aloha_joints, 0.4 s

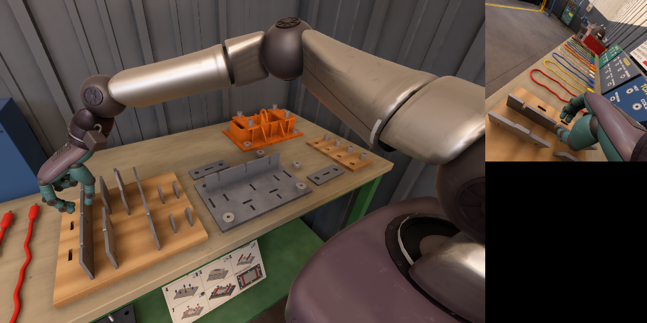R joints 4 81 74 73 -56 45 -32, 530 403 92, -1 0 -100, 2 100 0, 17, tips 15 31 124, 24 63 125, 7 63 125, -10 40 66, -22 39 59. Torso joints 770. Base. Camera 60 273 434, 71 -42 -56, -50 -87 1
[0.074, 1.405, 1.292, 1.280, -0.986, 0.783, -0.567, 0.18, 0.015, 0.031, 0.124, 0.024, 0.063, 0.125, 0.007, 0.063, 0.125, -0.010, 0.040, 0.066, -0.022, 0.039, 0.059, 0.770, 0.000, 0.000, 0.000]

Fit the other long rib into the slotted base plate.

[0.054, 1.414, 1.298, 1.255, -0.982, 0.798, -0.598, 0.18, 0.015, 0.031, 0.124, 0.024, 0.062, 0.125, 0.007, 0.063, 0.125, -0.010, 0.040, 0.066, -0.021, 0.039, 0.059, 0.770, 0.000, 0.000, 0.000]
